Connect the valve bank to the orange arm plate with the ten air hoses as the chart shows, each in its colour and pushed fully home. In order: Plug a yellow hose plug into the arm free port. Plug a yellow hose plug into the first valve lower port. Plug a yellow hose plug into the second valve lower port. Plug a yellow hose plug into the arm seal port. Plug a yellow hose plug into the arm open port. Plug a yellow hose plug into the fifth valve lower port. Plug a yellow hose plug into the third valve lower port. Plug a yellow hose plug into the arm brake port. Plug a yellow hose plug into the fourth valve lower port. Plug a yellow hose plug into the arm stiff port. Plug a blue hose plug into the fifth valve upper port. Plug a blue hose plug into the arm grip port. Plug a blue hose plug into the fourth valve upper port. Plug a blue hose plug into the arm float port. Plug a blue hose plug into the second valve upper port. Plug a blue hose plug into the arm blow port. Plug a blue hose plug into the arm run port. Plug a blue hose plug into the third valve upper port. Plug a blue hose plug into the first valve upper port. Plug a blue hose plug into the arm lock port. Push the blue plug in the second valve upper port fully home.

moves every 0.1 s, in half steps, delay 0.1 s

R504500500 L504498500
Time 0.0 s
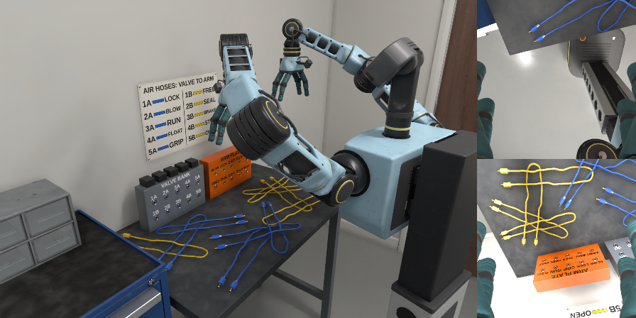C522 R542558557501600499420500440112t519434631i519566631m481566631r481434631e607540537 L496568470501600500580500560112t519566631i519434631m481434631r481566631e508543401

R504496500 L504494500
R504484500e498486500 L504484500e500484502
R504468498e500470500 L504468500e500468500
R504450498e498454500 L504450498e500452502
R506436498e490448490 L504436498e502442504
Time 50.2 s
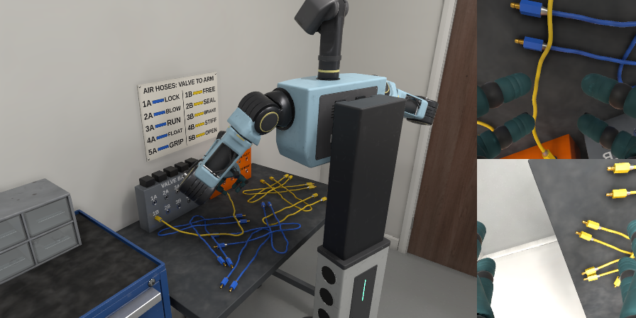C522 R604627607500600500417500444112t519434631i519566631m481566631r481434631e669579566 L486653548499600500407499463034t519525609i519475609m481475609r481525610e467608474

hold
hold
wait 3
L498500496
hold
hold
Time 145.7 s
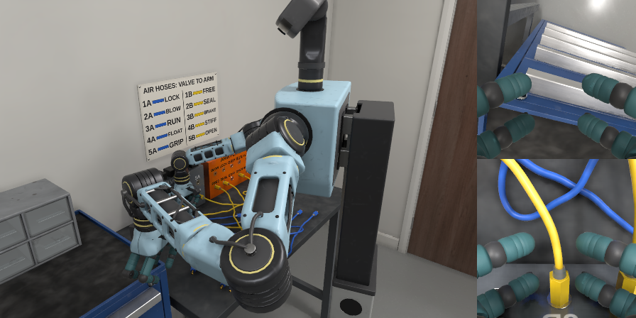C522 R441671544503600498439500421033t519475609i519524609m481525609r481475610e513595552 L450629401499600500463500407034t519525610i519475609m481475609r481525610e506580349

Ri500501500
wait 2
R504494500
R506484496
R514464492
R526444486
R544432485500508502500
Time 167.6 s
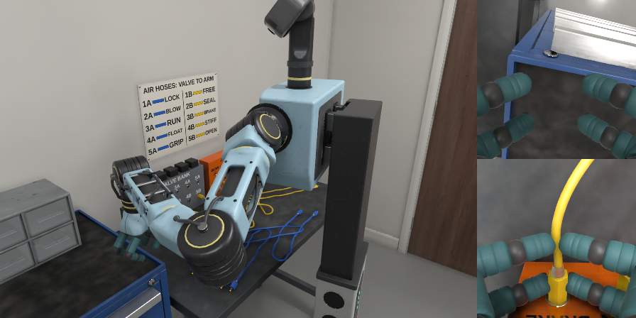C522 R510671630503600499440501420001t519492608i519509608m481513609r481489608e565590587 L438629419499600500455500411034t519525610i519475609m481475609r481525610e488580361

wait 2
Rt500509493i500485488m500485488r500514489
R500496500t500499497i500496495m500495494r500504495
R500496500498502500500t500488501i500510500m500507500r500491500
Rt500485501i500516501m500512501r500487501
R504486498t500484503i500517502m500512502r500486502
R508474494t500492501i500510501m500508501r500492501
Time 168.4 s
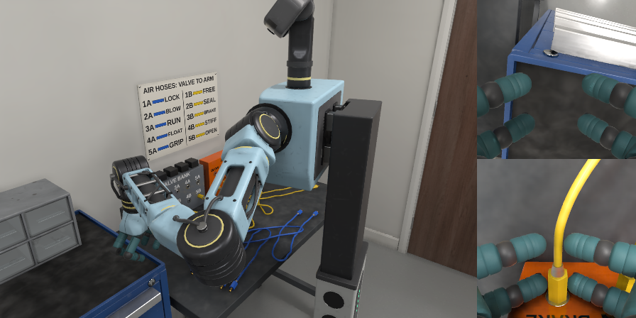C522 R510671630503600498439500421023t519480609i519519609m481520609r481480608e565590588 L438629419499600500455500411034t519525610i519475609m481475609r481525610e488580361

R520450484i500504500m500503500
R536434476500506500500
R552432467500518500500
R565440463500534500500
R573460463500554500500
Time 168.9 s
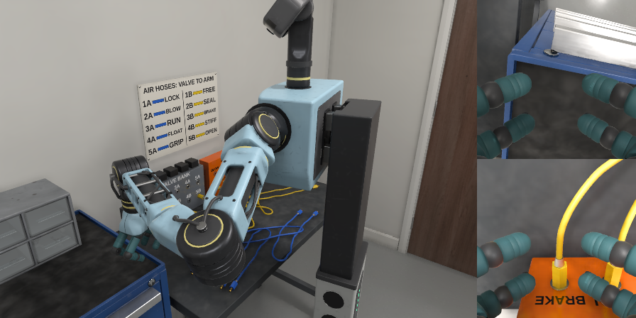C522 R515661627502600499435501424034t519475609i519525609m481525609r481475609e578580590 L438629419499600500455500411034t519525610i519475609m481475609r481525610e488580361

R578476465498568502500
R580488467498578502500
R582494467498582500500
R584498467498584500500e490368508
R586498467498586500500e488386500
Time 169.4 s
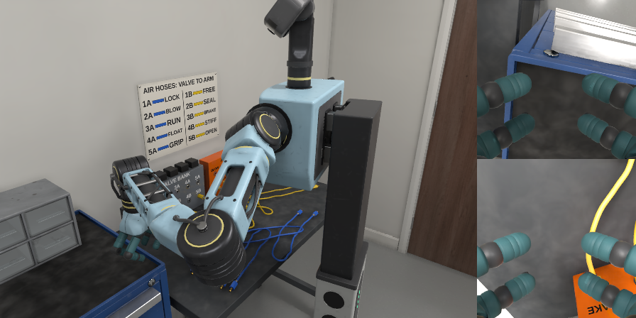C522 R530657621501600499407500462034t519475609i519525609m481525609r481475609e584555593 L438629419499600500455499411034t519525610i519475609m481475609r481525610e488579361

R590498469498586500500e488404494
R590498473498586500500e488422492
R590496475498586500500
R588496477500586500500
R586496475500584500500
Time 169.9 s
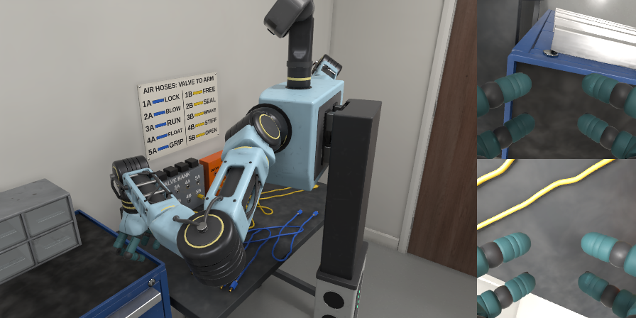C522 R547657616499600498402500520034t519475609i519525609m481525609r481475609e582538591 L438629419499600500455500411034t519525610i519475609m481475609r481525610e488580361

R586498475500584500500
R588498475500584500500
R588498473500584498500
R586498473500582498500
R580500473500576498500
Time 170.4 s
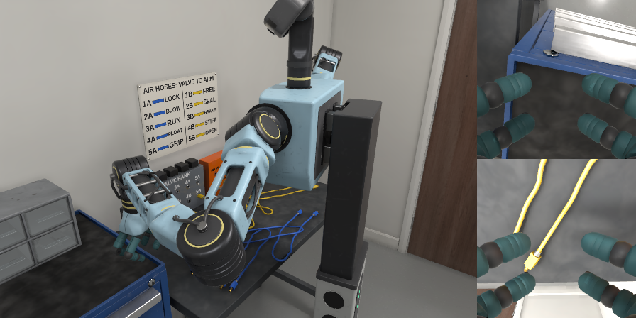C522 R564657611498600499430500571034t519475609i519525609m481525609r481475609e582531589 L438629419499600500455500411034t519525610i519475609m481475609r481525610e488580361

R564500479500562500500
R548500483500546500500
R530498492500528500500
hold
hold
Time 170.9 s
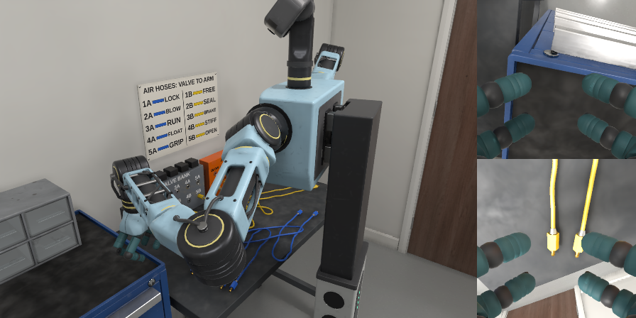C522 R575657608498600500460500592034t519475609i519525609m481525609r481475609e584530587 L438629419499600500455500411034t519525610i519475609m481475609r481525610e488580361

hold
hold
R504522498500498498500t500502499i500497499m500498499r500503499
R508546500498498498500t500506497i500491496m500491496r500509496
R512580502t500502499i500496499m500496499r500504499
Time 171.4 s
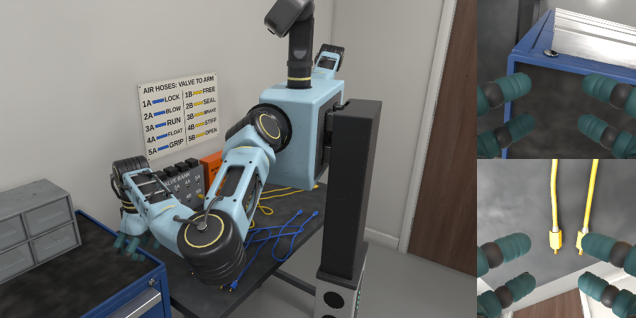C522 R575660608499600499460500592029t519477608i519522608m481523608r481478608e584532588 L438629419499600500455500411034t519525610i519475609m481475609r481525610e488580361

R512600504500498498500t500506497i500490495m500490495r500510495e496592528
R510602502t500501500i500499500m500498500r500501500e494594524
R508590500t500505498i500493497m500493497r500507497e498588516
R506566498t500499502i500505504m500504504r500495504
R504544498m500505503r500495503
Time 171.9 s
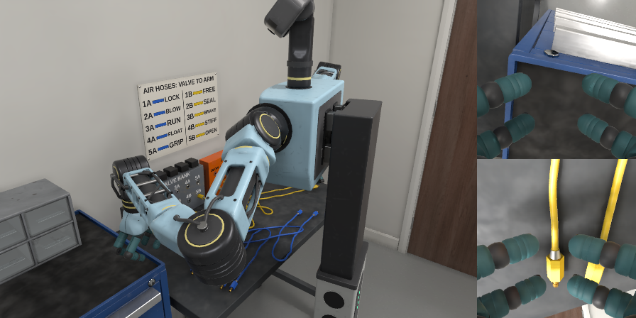C522 R577678608500600498459501591017t519482607i519515606m481515606r481485606e584549592 L438629419499600500455500411034t519525610i519475609m481475609r481525610e488580361

R504524498
hold
Ri500501500
hold
Rm500501501
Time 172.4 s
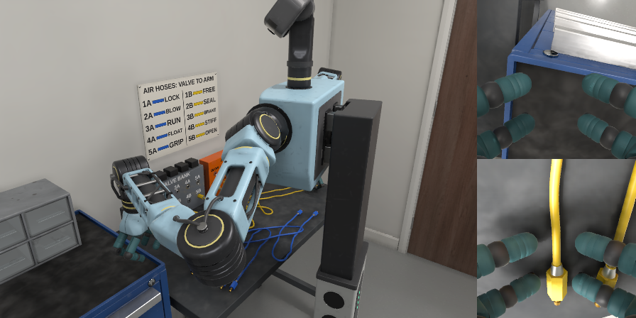C522 R577681608500600499459501591025t519479609i519521609m481520608r481479609e584552592 L438629419499600500455500411034t519525610i519475609m481475609r481525610e488580361

hold
Rt500492504i500507504m500510505r500493504
R502500498500498502500m500512506
Rt500494502i500506503m500512505r500494503
Rm500509503
R498502502t500498500i500503500
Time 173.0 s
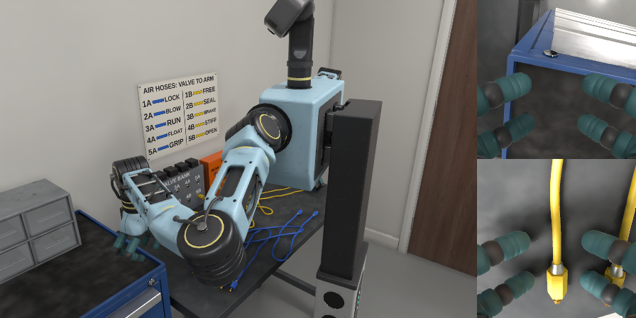C522 R577681608499600500459500591038t519473612i519527612m481528612r481473612e584552592 L438629419499600500455500411034t519525610i519475609m481475609r481525610e488580361

R496500506
Ri500501500
R500500500
R502500496
Rm500505501
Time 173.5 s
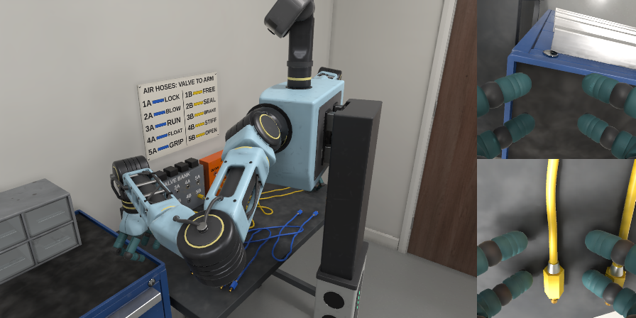C522 R577680609499600500459500591040t519472612i519528612m481529613r481472612e584552592 L438629419499600500455500411034t519525610i519475609m481475609r481525610e488580361

R502502496
hold
Rm500504500
Rm500503500
Rt500503497i500497497m500498497r500503497
Rt500508497i500492497m500492496r500508497
Rt500505498i500492497m500491496
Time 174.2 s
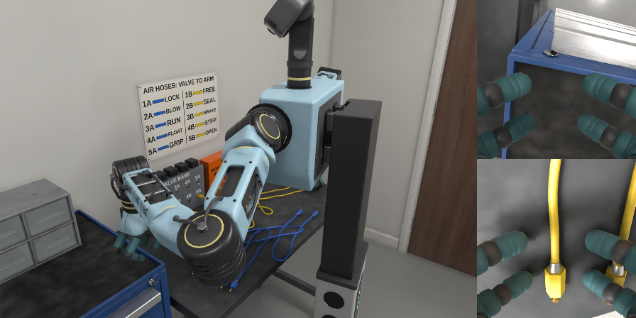C522 R577681608499600500459500591037t519474611i519527611m481528612r481474611e584552592 L438629419499600500455500411034t519525610i519475609m481475609r481525610e488580361

Rt500503499i500497498r500502498
Rt500502499i500497499m500499498r500502499
Ri500498499m500498499r500502499
Rt500503498i500495497m500495497r500506497
R500506498t500501500i500498499m500497499r500502499
R500512498500502500500t500503499i500495498m500494498r500505498
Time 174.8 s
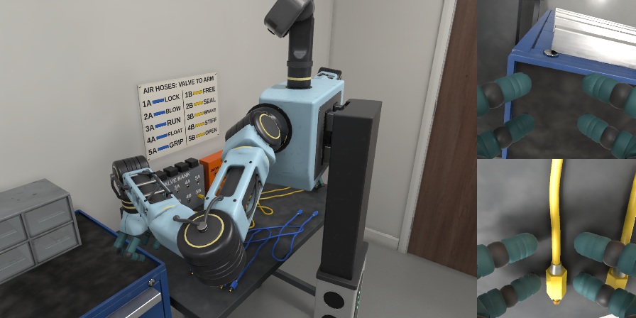C522 R577681608499600499459500591022t518480608i519518608m481519608r481482608e585552592 L438629419499600500455500411034t519525610i519475609m481475609r481525610e488580361

R502512498t500500502i500502502m500501502r500498502
R502508498t500499501i500502502
Rm500503502
Rt500498502m500503502r500497502
Rt500498502i500502502m500504502r500497502
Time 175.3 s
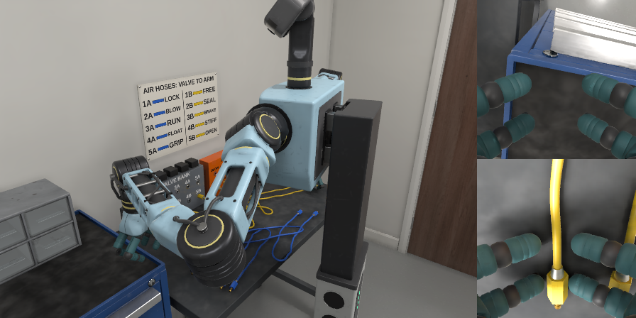C522 R577682608499600499459500591020t518482608i519518608m481518608r481482608e585553592 L438629419499600500455500411034t519525610i519475609m481475609r481525610e488580361

Rt500497502i500503502
Rt500504501i500496501m500497501r500503501
Rr500504501
Rm500496501
Rt500504501i500496501m500496501r500504501
Rt500504501i500496501m500501501r500499501
Rt500504501i500496501
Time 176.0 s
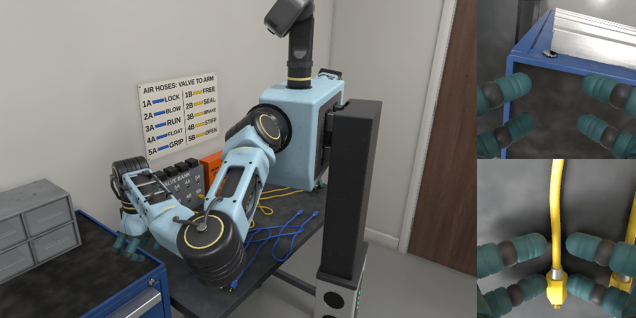C522 R577682608499600500459500591010t518487609i519513609m481515609r481485609e585553592 L438629419499600500455500411034t519525610i519475609m481475609r481525610e488580361

Rt500505500i500495500
Rt500504501i500496501
Rt500504501i500495501
Rt500501499i500497498m500497499r500503499
Rt500506495i500490492m500489493r500511493
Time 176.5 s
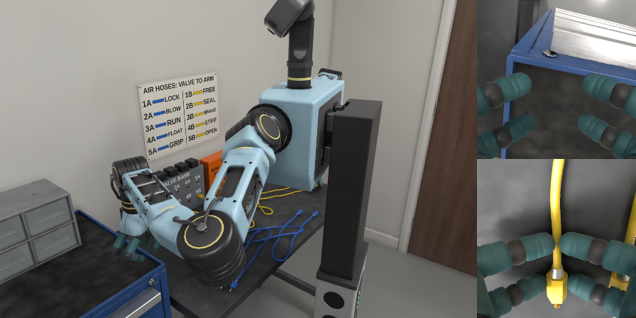C522 R577682608499600500459500591002t518492609i519510609m481516609r481484609e585553592 L438629419499600500455500411034t519525610i519475609m481475609r481525610e488580361

Rt500510491i500484486m500483487r500517487
R500502502t500511491i500483486m500483487r500517487
R500494500
R500480500t500510493i500485488m500485490r500514490
R500466500t500508494i500488490m500488492r500511492
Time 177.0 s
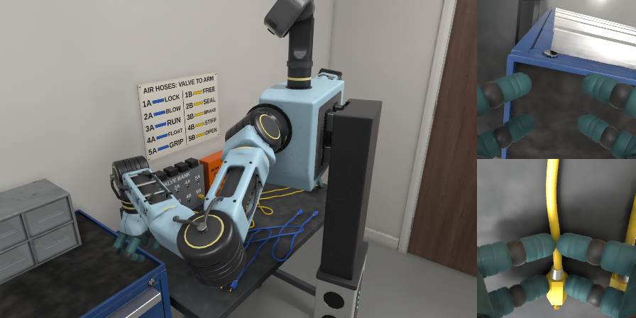C522 R577682608499600499459500591000t518492608i519508608m481513607r481488607e585552592 L438629419499600500455500411034t519525610i519475609m481475609r481525610e488580361

R498450498t500507495i500490493m500491494r500509494
R500436498t500505497i500493495m500494496r500506496
R502434496t500503499i500496498m500497499r500503499
R502444496i500497498m500497499r500502499
R502462496t500503499
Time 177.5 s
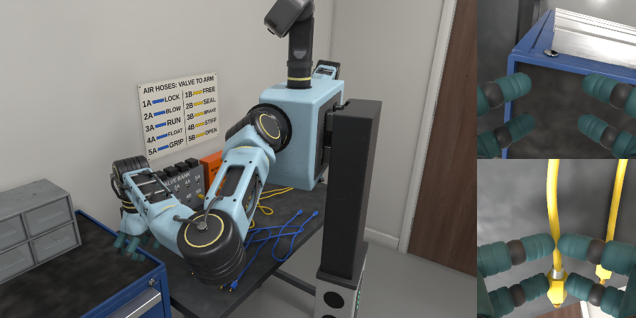C522 R577670608499600500459500591001t518492609i519509609m481514609r481486608e583541591 L438629419499600500455499411034t519525610i519475609m481475609r481525610e488580361

Rr500503498
R500492500498500500500
hold
R500498500i500495497
hold
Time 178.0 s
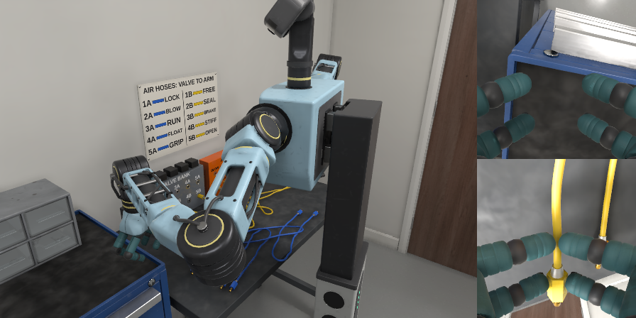C522 R577668608499600499459501591001t519492609i519509609m481514609r481486608e583539591 L438629419499600500455499411034t519525610i519475609m481475609r481525610e488580361

hold
hold
hold
Re512502496
Re528506490
Re534508488
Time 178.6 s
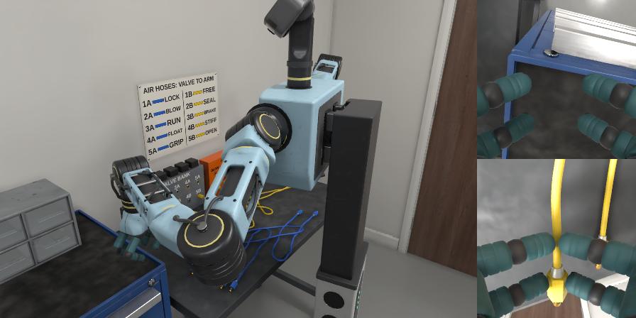C522 R577667608499600499459501591001t519492609i519509609m481514609r481486608e585539590 L438629419499600500455500411034t519525610i519475609m481475609r481525610e488579361

Re536510486
Re534510486
Re536512484
R498496498e534510484
R488488494502494500500e524498486
